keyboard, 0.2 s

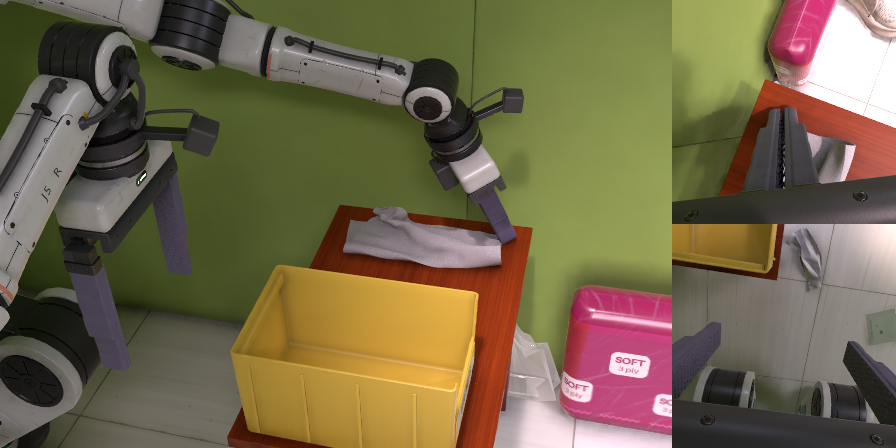R -213 554 634, 0 100 0, -28 0 -96, 128. L 192 739 974, 40 91 9, 22 0 -97, 3. Camera 1107, -3 59 81, 100 6 0

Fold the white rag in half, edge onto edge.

L> r3 s1 z9
